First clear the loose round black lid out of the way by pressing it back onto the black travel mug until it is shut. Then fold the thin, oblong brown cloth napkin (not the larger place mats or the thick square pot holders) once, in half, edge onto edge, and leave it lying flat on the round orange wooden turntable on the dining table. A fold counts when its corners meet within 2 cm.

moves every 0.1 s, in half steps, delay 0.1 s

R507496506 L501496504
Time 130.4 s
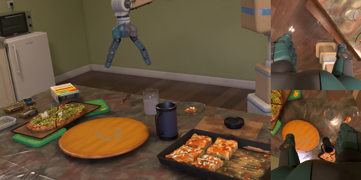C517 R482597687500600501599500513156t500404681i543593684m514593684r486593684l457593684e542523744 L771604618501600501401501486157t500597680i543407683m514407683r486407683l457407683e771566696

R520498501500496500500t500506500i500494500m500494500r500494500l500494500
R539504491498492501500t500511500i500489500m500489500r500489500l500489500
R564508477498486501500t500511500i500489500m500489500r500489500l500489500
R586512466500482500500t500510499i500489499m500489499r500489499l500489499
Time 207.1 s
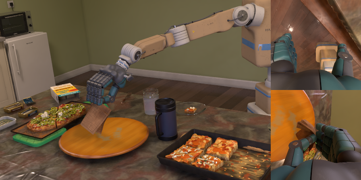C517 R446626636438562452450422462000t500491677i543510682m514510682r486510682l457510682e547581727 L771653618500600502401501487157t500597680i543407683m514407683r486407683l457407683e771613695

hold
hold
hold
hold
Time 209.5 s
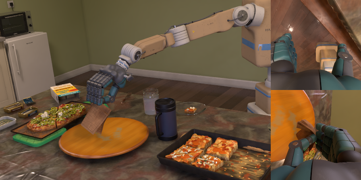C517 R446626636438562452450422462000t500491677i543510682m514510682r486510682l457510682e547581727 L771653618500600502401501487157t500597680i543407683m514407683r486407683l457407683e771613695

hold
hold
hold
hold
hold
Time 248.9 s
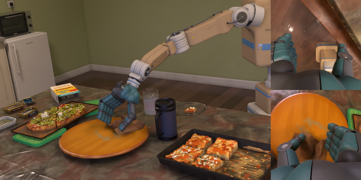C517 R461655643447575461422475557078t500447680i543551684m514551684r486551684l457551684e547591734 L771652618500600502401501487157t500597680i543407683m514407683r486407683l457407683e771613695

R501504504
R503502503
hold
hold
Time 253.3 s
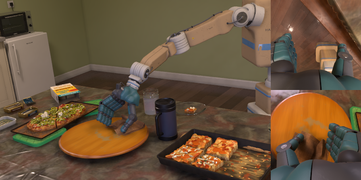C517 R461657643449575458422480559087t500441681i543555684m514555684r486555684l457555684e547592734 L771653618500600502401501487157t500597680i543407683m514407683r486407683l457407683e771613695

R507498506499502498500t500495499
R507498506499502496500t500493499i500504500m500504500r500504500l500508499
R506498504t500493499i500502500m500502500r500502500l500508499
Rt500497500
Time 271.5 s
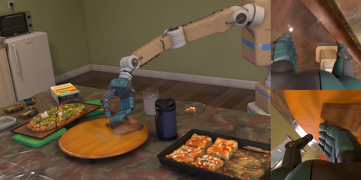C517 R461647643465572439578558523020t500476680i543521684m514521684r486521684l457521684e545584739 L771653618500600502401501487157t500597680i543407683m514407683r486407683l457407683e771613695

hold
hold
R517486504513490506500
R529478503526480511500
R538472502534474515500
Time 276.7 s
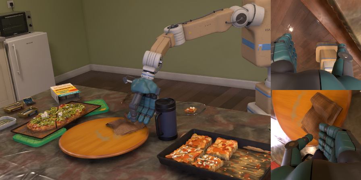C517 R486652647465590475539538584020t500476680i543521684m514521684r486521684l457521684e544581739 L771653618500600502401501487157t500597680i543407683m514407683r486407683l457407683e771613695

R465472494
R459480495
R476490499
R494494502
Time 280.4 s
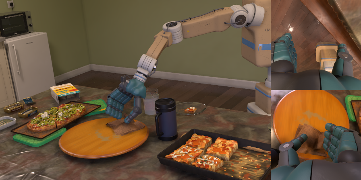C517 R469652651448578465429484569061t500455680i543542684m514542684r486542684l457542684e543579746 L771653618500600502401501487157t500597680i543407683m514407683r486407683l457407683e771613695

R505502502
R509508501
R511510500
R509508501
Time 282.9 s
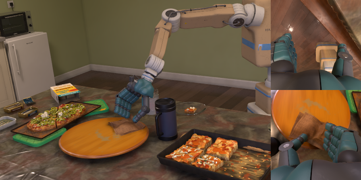C517 R478656661448578465430484569062t500455680i543542684m514543684r486542684l457542684e542564753 L771653618500600502401501487157t500597680i543407683m514407683r486407683l457407683e771613695

R500470506500502500500t500505500i500494500m500494500r500494500l500494500
R498472507t500505500
R487474511t500505500i500495500m500495500r500495500l500495500
R474478517497500499500t500505500i500495500m500495500r500495500l500495500
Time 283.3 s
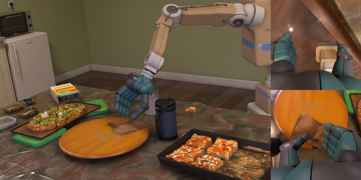C517 R478651661448578465430484570052t500460680i543537684m514537684r486537684l457537684e542557750 L771653618500600502401501487157t500597680i543407683m514407683r486407683l457407683e771613695

R469478521496500500500i500495500m500495500r500495500l500495500
R469478519496500500500t500505500i500495500m500495500r500495500l500495500
R463484521500498500500t500505500i500495500m500495500r500495500l500495500
R459492521503494503500i500495500m500495500r500495500l500495500
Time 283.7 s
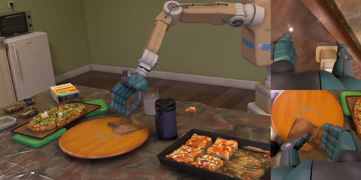C517 R470648664449578463430486570042t500464680i543532684m514532684r486532684l457532684e543556750 L771653618500600502401501487157t500597680i543407683m514407683r486407683l457407683e771613695

R457498521504492505500t500505500i500495500m500495500r500495500l500495500
R458498519504492505500t500504500i500495500m500495500r500495500l500495500
R467498515509492505500t500504500i500495500m500495500r500495500l500495500
R478502509514494507500t500504500i500495500m500495500r500495500l500495500
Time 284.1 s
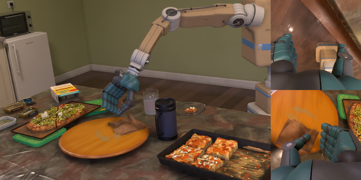C517 R460649667449578464426482565032t500468680i543526684m514526684r486526684l457526684e542566752 L771653618500600502401501487157t500597680i543407683m514407683r486407683l457407683e771613695

R483504505517494510500t500504500
R483504505516494509500t500504500
R490500506511498506500t500504500
Rt500503499i500498499m500498499r500498499l500498499
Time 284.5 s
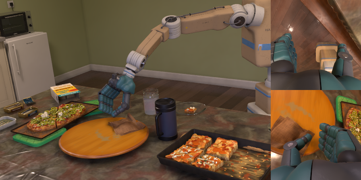C517 R456651667447579470424472559025t500472680i543522684m514522684r486522684l457522684e542574750 L771653618500600502401501487157t500597680i543407683m514407683r486407683l457407683e771613695

Rt500501500i500499500m500499500r500499500l500499500
Rt500502500
Rt500505499i500498500m500498500r500498500l500498500
Rt500508498i500496499m500496499r500496499l500496499
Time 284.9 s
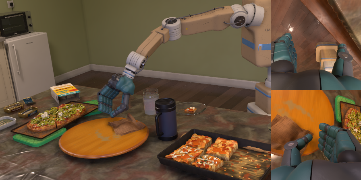C517 R455651668446579471425469559021t500474680i543521683m514521683r486521683l457521683e542575749 L771653618500600502401501487157t500597680i543407683m514407683r486407683l457407683e771613695

R503494503t500500501i500501500m500501500r500501500l500501500
hold
hold
R501500508502498499500
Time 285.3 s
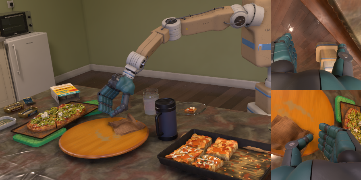C517 R455651667446579471425469559019t500476680i543521683m514521683r486521683l457521683e542575749 L771653618500600502401501487157t500597680i543407683m514407683r486407683l457407683e771613695

R498506512504498500500
R496512512505498502500
R497512510503498503500
R501510508505498502500
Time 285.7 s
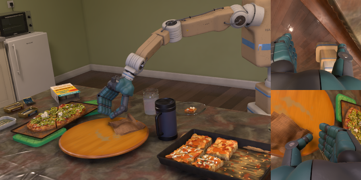C517 R454654669446580473424467556021t500475680i543522683m514522683r486522683l457522683e542578748 L771653618500600502401501487157t500597680i543407683m514407683r486407683l457407683e771613695

R503506503505500502500
R503504503508500503500
R505506502
R503502503503500503500
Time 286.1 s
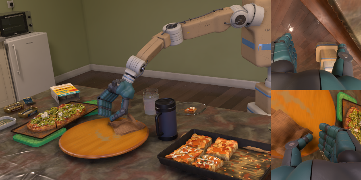C517 R454657669445580477424463554021t500475681i543522683m514522683r486522683l457522683e543582746 L771653618500600502401501487157t500597680i543407683m514407683r486407683l457407683e771613695

R501500504
hold
hold
hold
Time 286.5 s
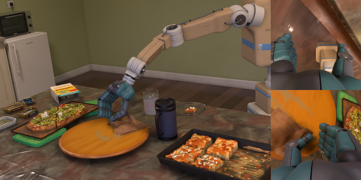C517 R454658669444580477425462554021t500475681i543522683m514522683r486522683l457522683e543583746 L771653618500600502401501487157t500597680i543407683m514407683r486407683l457407683e771613695

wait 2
R504498505
hold
R504500505
hold
Rt500499500
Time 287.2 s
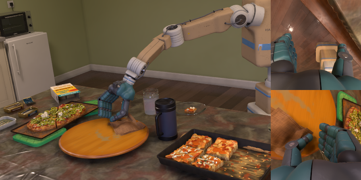C517 R454658669444579477425462554021t500476680i543522683m514522683r486522683l457522683e543583746 L771653618500600502401501487157t500597680i543407683m514407683r486407683l457407683e771613695

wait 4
R501500504497502499500t500495500i500503500m500503500r500503500l500503500
R503500503495506498500t500494500
R503498503492510497500t500491500i500505500m500505500r500505500l500507500
R503498501492510497500t500491500
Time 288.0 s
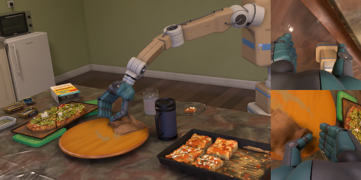C517 R454658669444580478426464557025t500474680i543524683m514524683r486524683l457524683e544584745 L771653618500600502401501487157t500597680i543407683m514407683r486407683l457407683e771613695

R503498501492508497500t500489500i500505500m500505500r500505500l500508500
R504498500492508497500t500489500l500507500
R504500500493508498500t500488500i500505500m500505500r500505500l500509500
R504500500493508498500t500489501l500508500
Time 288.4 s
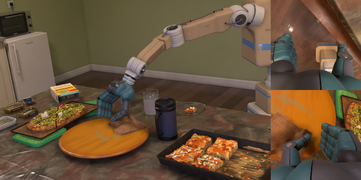C517 R454658668444580477429468563038t500467679i543530683m514530683r486530683l457530683e544584745 L771653618500600502401501487157t500597680i543407683m514407683r486407683l457407683e771613695

R504498500493506498500t500488501i500504500m500504500r500504500l500510500
R504498500495506498500t500489501l500509500
R504498499495506498500t500488501i500504500m500504500r500504500l500510500
R504498499496506500500t500489501l500504500
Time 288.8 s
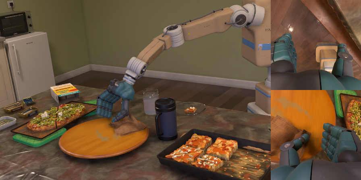C517 R454657668444580477432472568050t500459679i543536683m514536683r486536683l457536683e544584745 L771653618500600502401501486157t500597680i543407683m514407683r486407683l457407683e771613695

R504498500496506500500t500488501i500504500m500504500r500504500l500504500
R504500500i500502500m500502500r500502500
R502498499497504499500t500490501i500504500m500504500r500504500l500504500
R502498499497506499500
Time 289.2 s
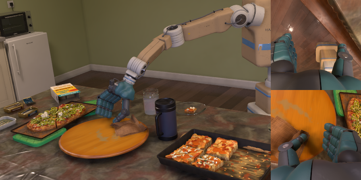C517 R455657667444579476434475571062t500452680i543539683m514539683r486539683l457539683e544584745 L771653618500600502401501487157t500597680i543407683m514407683r486407683l457407683e771613695

R503498501496506501500t500491501i500505500m500505500r500505500l500505500
R504498500496504501500t500494501
R504498500498504501500t500493500i500505500m500505500r500505500l500505500
R504498499498504501500
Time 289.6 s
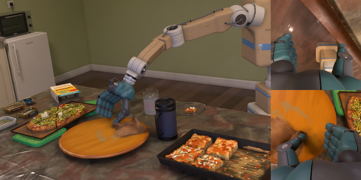C517 R455657666444579475436478574072t500446681i543544683m514544683r486544683l457544683e544584745 L771653618500600502401501487157t500597680i543407683m514407683r486407683l457407683e771613695

R502498499498504501500t500494500i500505500m500505500r500505500l500505500
R503496501498504501500
R503496501t500497500
R503496503500502500500t500499500
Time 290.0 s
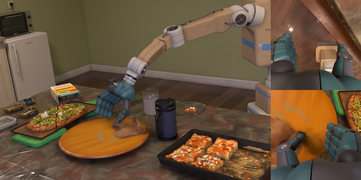C517 R455657665444579476438479575080t500442681i543548683m514548683r486548683l457548683e544584744 L771653618500600502401501487157t500597680i543407683m514407683r486407683l457407683e771613695

Rt500501500
Rt500502500
Rt500503500
Rt500504500
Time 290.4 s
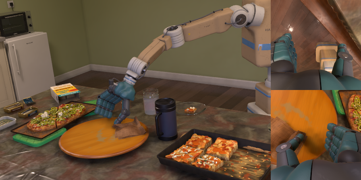C517 R455657665444579476438480576081t500442680i543549683m514549683r486549683l457549683e544584744 L771653618500600502401501487157t500597680i543407683m514407683r486407683l457407683e771613695

Rt500505500
Rt500505500
Rt500502500i500499500m500499500r500499500l500499500
Rt500504500i500497500m500497500r500497500l500497500
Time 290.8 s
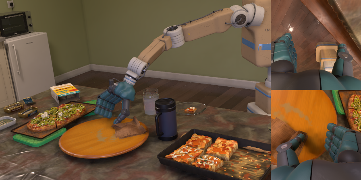C517 R455657665444579476438479576077t500446680i543549683m514549683r486549683l457549683e544584744 L771653618500600502401501487157t500597680i543407683m514407683r486407683l457407683e771613695

Rt500507499i500496500m500496500r500496500l500496500
R503496503t500505500
R503498503497500499500t500499500i500502500m500502500r500502500l500502500
R501500504496498500500t500498500
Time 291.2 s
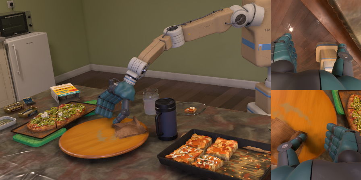C517 R455657665444579476438479576070t500451680i543546683m514546683r486546683l457546683e544584744 L771653618500600502401501487157t500597680i543407683m514407683r486407683l457407683e771613695

R503496503500500500500t500497500l500504500
hold
hold
Rl500501500
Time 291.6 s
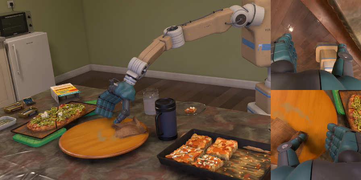C517 R455657665444580476438479576075t500449680i543549683m514549683r486549683l457549683e544585744 L771653618501600502401501486157t500597680i543407683m514407683r486407683l457407683e771613695

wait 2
Rl500500501
R502498506
R500498504501498502500
R498498505499494503500i500499500m500499500r500499500
R492498507497490503500l500499500
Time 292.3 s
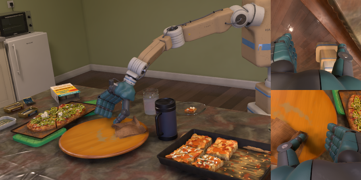C517 R455657665444579476437479575075t500448680i543549684m514549684r486549684l457549684e544585744 L771653618500600502401501486157t500597680i543407683m514407683r486407683l457407683e771613695

R488498509498488505500
R487498510498486505500
R487498510496484506500
R484498508496482506500
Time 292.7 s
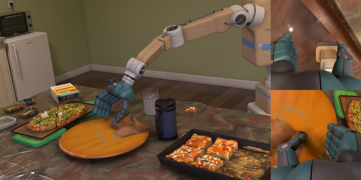C517 R453657666444577470432478570075t500448680i543549684m514549684r486549684l457549684e544584746 L771653618500600502401501486157t500597680i543407683m514407683r486407683l457407683e771613695

R484498508496484506500
R486498508496486506500t500500501
R490498506498486505500t500503500i500497500m500497500r500497500l500497500
R492498507500490504500t500505500i500498500m500498500r500498500l500498500
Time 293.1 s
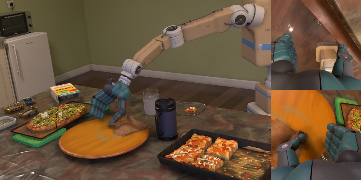C517 R448657666445574460424476561075t500448680i543549683m514549683r486549683l457549683e544585747 L771653618500600502401501487157t500597680i543407683m514407683r486407683l457407683e771613695

R497498510501494504500t500512499i500495500m500495500r500495500l500495500
R502498510503496503500t500520497i500492499m500492499r500492499l500492499
R501498508503498503500t500524495i500489499m500489499r500489499l500489499
R500498506503496503500t500522495i500488498m500488498r500488498l500488498
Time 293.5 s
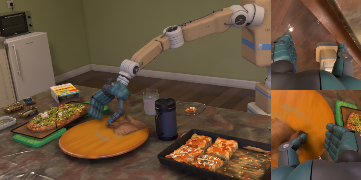C517 R447657667446573459422474556058t500460679i543543683m514543683r486543683l457543683e544585747 L771653618500600502401501487157t500597680i543407683m514407683r486407683l457407683e771613695

R502498506t500514497i500490499m500490499r500490499l500490499
R504500505501496502500t500489503i500500501m500500501r500500501l500500501
R504500505
R503500503500498500500l500505502
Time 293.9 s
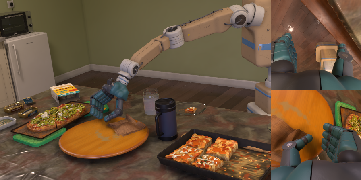C517 R447657668445573459421471554039t500471677i543536683m514536683r486536683l457536683e544586747 L771653618500600502401501486157t500597680i543407683m514407683r486407683l457407683e771613695

R504500505l500504501
hold
hold
R511476506t500499501i500499500m500499500r500499500l500501501
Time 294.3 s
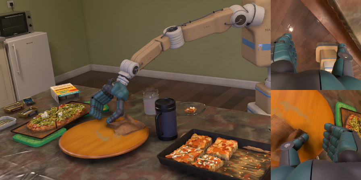C517 R447657668445573459421470553053t500460680i543538684m514538684r486538684l457538684e544586747 L771653618500600502401501486157t500597680i543407683m514407683r486407683l457407683e771613695

R521454505497502497500t500502501i500497500m500497500r500497500l500498501
R528442500489512494500t500503500i500498500m500498500r500498500l500498500
R532452498485522489500t500510498i500496499m500496499r500496499l500496499
R526470496481526486500t500504500i500496500m500496500r500496500l500496500
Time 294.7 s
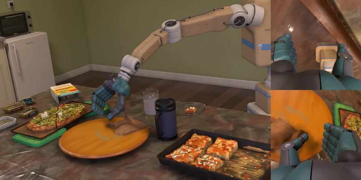C517 R451650667445573459423476560050t500461680i543537684m514537684r486537684l457537684e542573752 L771652618500600502401501487157t500597680i543407683m514407683r486407683l457407683e771613695

R521482494479526485500t500505499i500497499m500497499r500497499l500497499
R519488493479526485500t500501500i500499500m500499500r500499500l500499500
R519488495481528484500t500504500i500495500m500495500r500495500l500495500
R522486496481528484500i500496500m500496500r500496500l500496500
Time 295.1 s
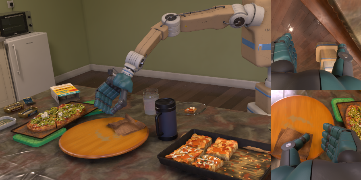C517 R455647665445573459436494576042t500465680i543533683m514533683r486533683l457533683e542569752 L771653618500600502401501487157t500597680i543407683m514407683r486407683l457407683e771613695

R520484496480528487500i500496500m500496500r500496500l500496500
R520486496480528487500t500504500i500496500m500496500r500496500l500496500
R519486495481526484500i500496500m500496500r500496500l500496500
R520486496481526484500t500504500i500496500m500496500r500496500l500496500
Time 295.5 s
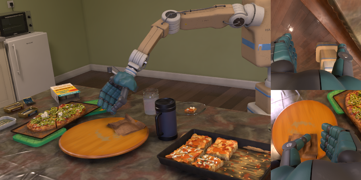C517 R458646663445573460454513588034t500469680i543528683m514528683r486528683l457528683e542565752 L771653618500600502401501487157t500597680i543407683m514407683r486407683l457407683e771613695

R520488496479528485500i500496500m500496500r500496500l500496500
R520486496480528487500t500503500i500496500m500496500r500496500l500496500
R520488496481528486500t500503500i500496500m500496500r500496500l500496500
R520490496481528484500t500503500
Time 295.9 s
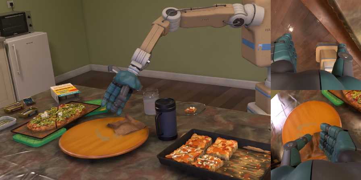C517 R462644661445573461475531592026t500472680i543524683m514524683r486524683l457524683e542561751 L771653618501600502401501487157t500597680i543407683m514407683r486407683l457407683e771613695

R519494495479528485500t500501500i500500501m500500501r500500501l500500501
R520498496480528487500t500506499i500498500m500498500r500498500l500498500
R520500496480528487500t500500501i500499500m500499500r500499500l500499500
R520500496479528485500t500501500
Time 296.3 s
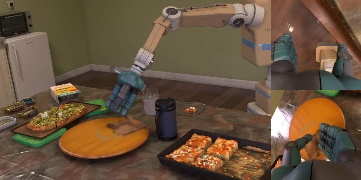C517 R465645659445574461500546589021t500475679i543522684m514522684r486522684l457522684e542562750 L771653618501600502401501487157t500597680i543407683m514407683r486407683l457407683e771613695

R520500496479528485500t500506498i500496499m500496499r500496499l500496499
R520500496481526484500t500500501i500499500m500499500r500499500l500499500
R520500496481526484500t500504500i500498500m500498500r500498500l500498500
R520502496480528487500t500498501i500502500m500502500r500502500l500502500
